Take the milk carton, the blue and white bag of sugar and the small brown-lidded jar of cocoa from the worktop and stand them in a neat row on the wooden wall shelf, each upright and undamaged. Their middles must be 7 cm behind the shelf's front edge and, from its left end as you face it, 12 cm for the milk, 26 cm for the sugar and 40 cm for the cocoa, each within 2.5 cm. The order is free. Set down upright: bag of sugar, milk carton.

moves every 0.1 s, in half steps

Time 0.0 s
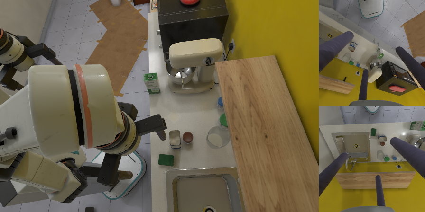C566 R475602266500600500427500568116e391590261 L398608322500600500427500568116e311589334

R494498500 L494498500
R498500511499498499500 L489500509e497502516
R503502530497494497500 L477500522e486504536
R507506558496490496500 L457500545e468504550
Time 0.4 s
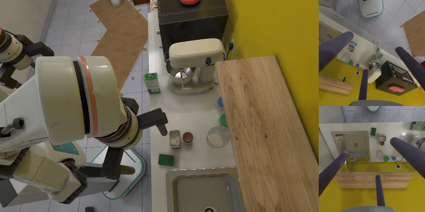C566 R476603270501600499425501566116e391590263 L395608325500600500427500568116e309589338

R509510586495484493500 L438498568e447504552
R508514604494478492500 L425498580e436506550
R504518612491476492500 L421496582e433508544
R501526609490474491500e498522552 L422496578e438512544
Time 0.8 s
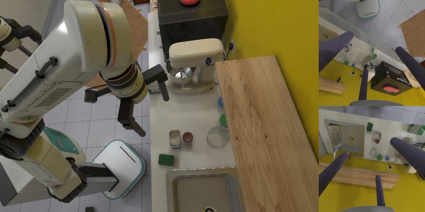C566 R478607294507600493415510552116e393594276 L379608343501600500427501568116e295591349

R502534605489472488500e492512530 L427496572e444518547
R500542605489470488500e489504512 L437498564e454518542
R495546606489470488500e489506515 L448498555e463516532
R492550604489468488500e490508520 L461500540e474514523
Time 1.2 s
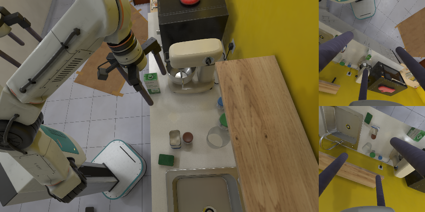C566 R478617318518597487407521530116e390596281 L366608357501600500427501568116e283595358

R489554598487468488500e495506512 L473500527e485510516
R486558590487468488500e497502503 L485500513
R482560586487466488500e499502501
R480564582487466488500e506502500 L500498494
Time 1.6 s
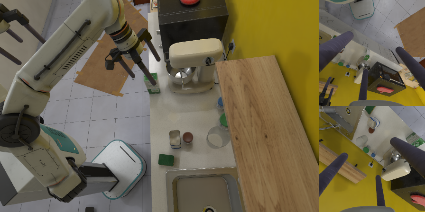C566 R475631339530593481405531503116e389597283 L364608360500600500427500568116e280596361

R478568578485466487500e517500499
R474572576485466487500e524502500 L498498496
R468576577482464487500e531508504
R464582578482464487500e539512514
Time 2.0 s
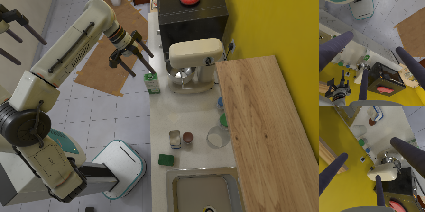C566 R469648357544587478412538473116e393598283 L364608360500600500427500568116e280596360

R464586573482466487500e543518520
R462588566481464485500e535524529
R461590561481464485500e525528538
R459590557480466487500e521534546
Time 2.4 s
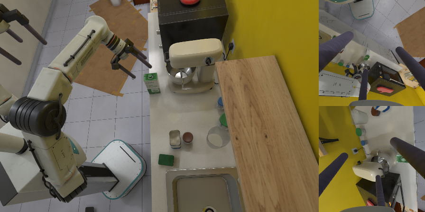C566 R460668372559578479427541445116e400602289 L364608360500600500427500568116e280596360

R459590554478468486500e514540553
R457594553478468486500e513546557
R456596552478468486500e516552557
R457596547478468483500e523562558
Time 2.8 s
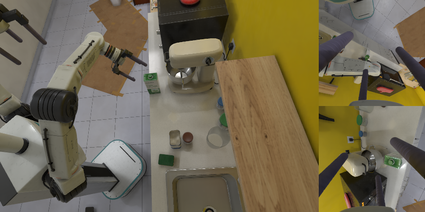C566 R451689385572567482448536423116e402612301 L363608360500600500427500568116e280596360

R457596542478470483500e528570558
R457596539477470484500e526580561
R457596539477470484500e519588563
R458598537478472483500e512598562
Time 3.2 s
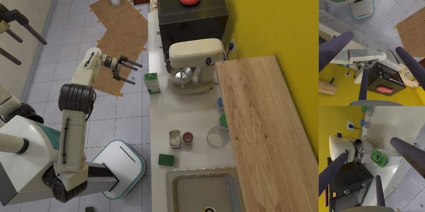C566 R441711395583555489471525408116e407629314 L364608360500600500427500568116e280596360

R456600533476472481500e504604558
R459602528476472481500e500606551
R466594523478474483500e496602543
R479560514485484489500e494570527
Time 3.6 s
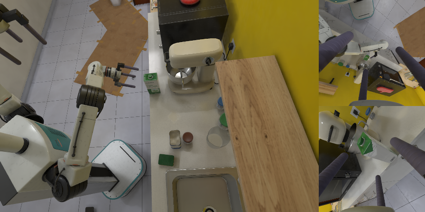C566 R433732401591542496491510401116e407651325 L363608360500600500427500568116e280596360

R493522502494494495500e496530510
hold
hold
hold
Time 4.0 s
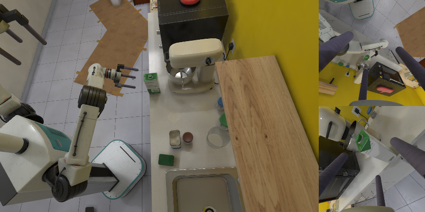C566 R432733401591541497493510401116e407654326 L363608360500600500427500568116e280596360

R501498499
hold
L500496494
hold
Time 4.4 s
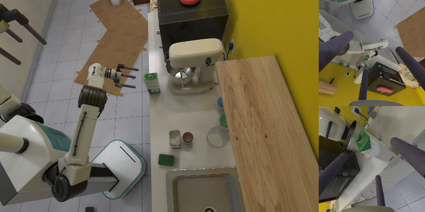C566 R432734402591541497493509401116e407654326 L363608360500600500427500568116e280596360

hold
hold
hold
R508504500494492500500e517508496
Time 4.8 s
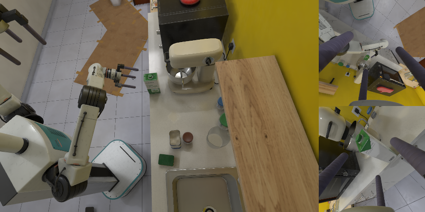C566 R433733402591541498493509401116e407654326 L363608360500600500427500568116e280596360

R520512502489486501500e536518493
R533526503489484501500e548532492 L503498494
R544538502490486499500e545542495
R551542500
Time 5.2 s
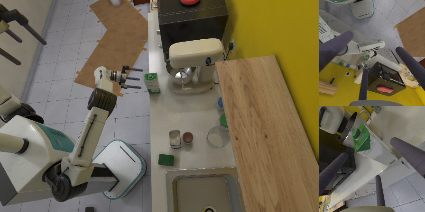C566 R441740403591541504504500400116e416660325 L364608360500600500427500568116e280596360

R554542500
R555538501
R558532499
R556524497
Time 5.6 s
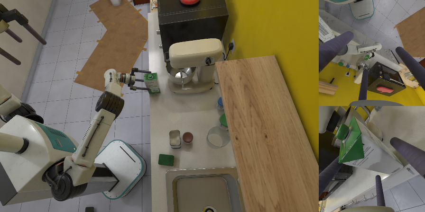C566 R452748403591541504504500400116e422667324 L363608360500600500427500568116e280596360

R551518497
R538512497
R524504497
R513500498
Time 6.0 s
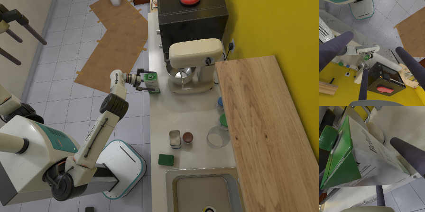C566 R461751403591541504504501400116e426670322 L364608360500600500427500568116e280596360

hold
hold
R498498496500500500463
hold
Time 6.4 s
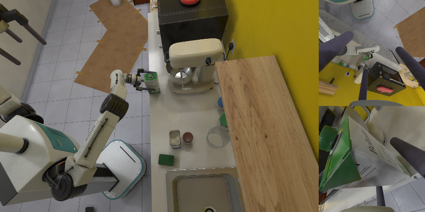C566 R461752403591541504504501400115e426671322 L363608360500600500427500568116e280596360

hold
hold
hold
hold
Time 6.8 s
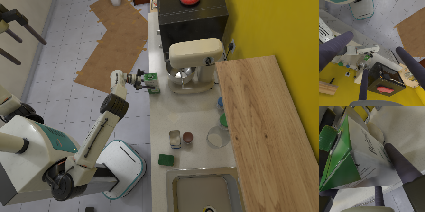C566 R461752403591541504504500400085e426671322 L364608360500600500427500568116e280596360

hold
hold
hold
R500496497
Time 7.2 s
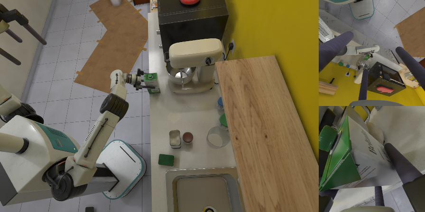C566 R461752403591541504504500400085e426671322 L364608360500600500427500568116e280596360

R498496496
R500494494
hold
hold
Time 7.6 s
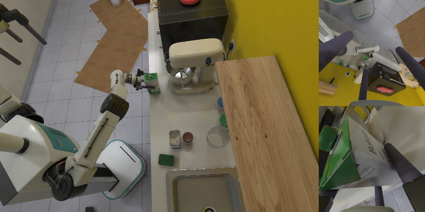C566 R461752403591541504504501400085e426670322 L364608360500600500427500568116e280596360

R500480497
R501462496
R504436496
R501418493
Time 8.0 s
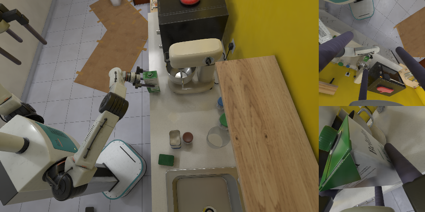C566 R461745403591541504504501400085e427665321 L364608360500600500427500568116e280596360

R500410494
R498418493
R500436494
R500454497
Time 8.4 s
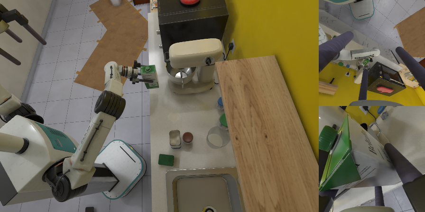C566 R461729402591541504504501400085e428654317 L363608360500600500427500568116e280596360

R500476497
R500490497
hold
hold
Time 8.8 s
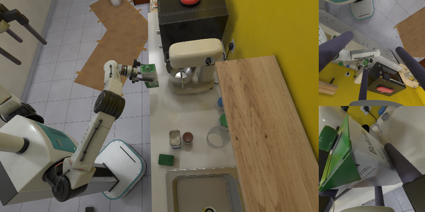C566 R461726403591541504504501400085e428653317 L364608360500600500427500568116e280596360

hold
hold
R498492496
R500492494
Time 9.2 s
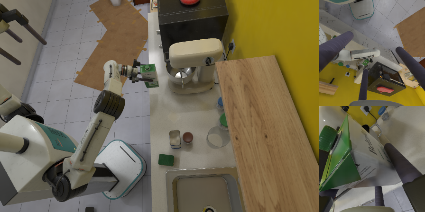C566 R461726403591541504504501400085e428652317 L364608360500600500427500568116e280596360

hold
hold
R498494496
hold
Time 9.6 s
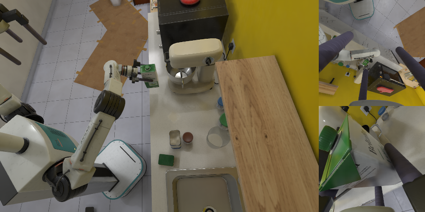C566 R461726402591541504504501400085e428652317 L364608360500600500427500568116e280596360

R498486496
R500470494
R505448488
R515428481
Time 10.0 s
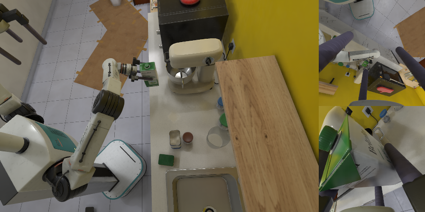C566 R462721402591541504504501400085e429649315 L364608360500600500427500568116e280596360

R527412470
R539406460
R547406454499500499500
R551406452
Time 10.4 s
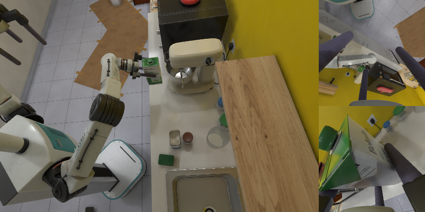C566 R470702395591541504505500400085e434636304 L364608360500600500427500568116e280596360

R551408452
R549414452
R547414451
R548412449
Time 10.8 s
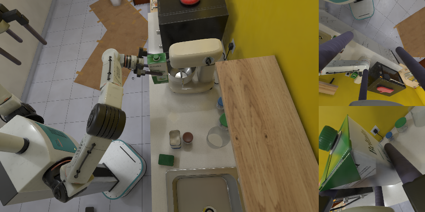C566 R481684385591541504505500400085e440625290 L364608360500600500427500568116e280596360

R548410449
R548414449
R551416449
R551416449
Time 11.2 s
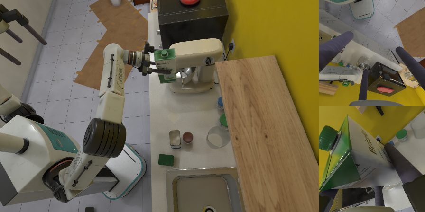C566 R495663373591541504504500400085e443618275 L364608360500600500427500568116e280596360

R553414448
R554414446
R557414446
R555416448
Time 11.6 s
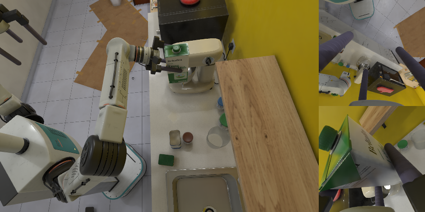C566 R506648363591541504504500400085e446615261 L364608360500600500427500568116e280596360

R557418449
R561420450
R564426450
R567430450
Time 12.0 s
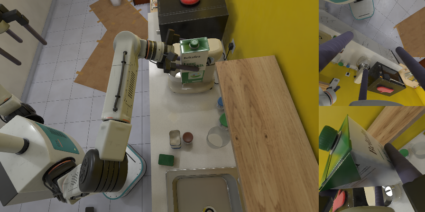C566 R523630351591541504504500400085e448614252 L364608360500600500427500568116e280596360

R573436452
R578442452
R586458456
R594472458
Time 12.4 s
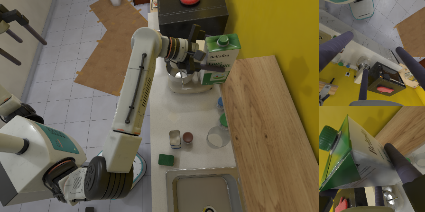C566 R542620341591541504504500400085e451617248 L364608359500600500427500568116e280596360

R592486467
R582498475
R567508485
R552512493
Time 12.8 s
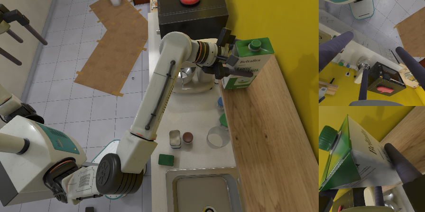C566 R561622336591541504504500400085e455623250 L365608359500600500427500568116e280596360

R535512500
R521510503
R509504505
hold
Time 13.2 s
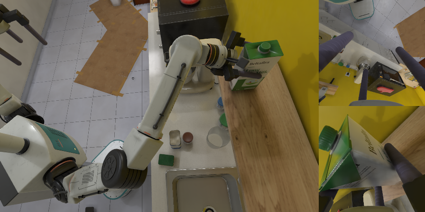C566 R567625336591541504504500400085e457626253 L364608359500600500427500568116e280596360

R493494502
hold
hold
hold
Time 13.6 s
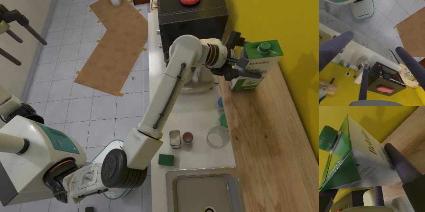C566 R567625336591541504504500400085e458626253 L364608359500600500427500568116e280596360

hold
R490492502
R487492502
hold
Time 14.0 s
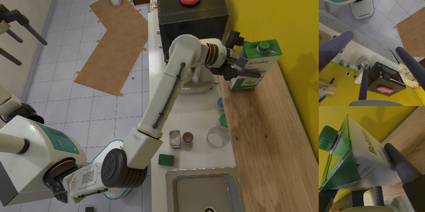C566 R567625337591541504504500400085e457626254 L364608359500600500427500568116e280596360

R490492499
R493492499
hold
R493494499
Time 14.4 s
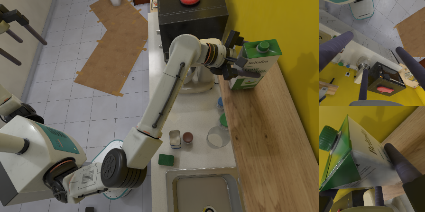C566 R567625337591541504504500400085e457626254 L364608359500600500427500568116e280596360

R493498499
R493502499
R493504499
R493504499
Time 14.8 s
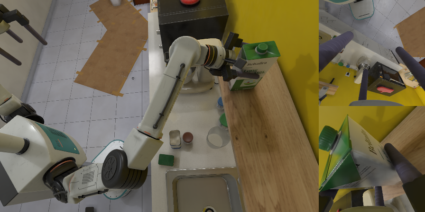C566 R567627337591541504504500400085e458627253 L364608359500600500427500568116e280596360

R494502497
R494508497
R494492497
R496494499
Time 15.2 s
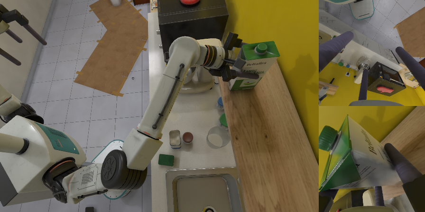C566 R566627337591541504504500400085e458627253 L364608359500600500427500568116e280596360

hold
hold
hold
hold
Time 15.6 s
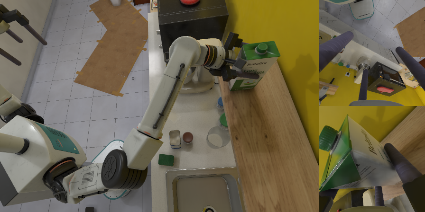C566 R566627337591541504504500400085e458627253 L364608359500600500427500568116e280596360

R496494499500500500531
hold
R494494497
hold
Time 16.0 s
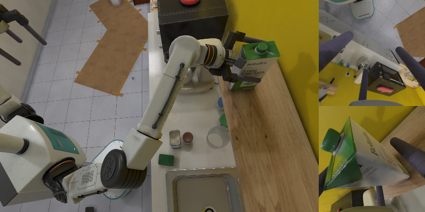C566 R566626336591541504504500400116e458626253 L364608359500600500427500568116e280596360

hold
hold
R497500500
hold
